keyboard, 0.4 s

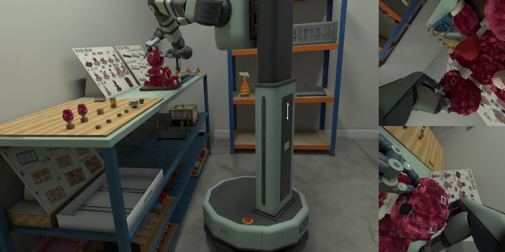R -231 55 1729, -15 97 19, -80 -1 -60, 60, tips 12 -10 103, 13 88 104, 5 36 63, -8 34 55. L -162 51 1655, -96 0 29, -29 4 -96, 4, tips 13 -28 105, 13 -52 106, 5 -37 59, -8 -34 52. Base. Camera 1026, -2 28 96, 100 7 0

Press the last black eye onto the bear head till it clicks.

R> x1 L> d2 x4 ring 0 -1 0
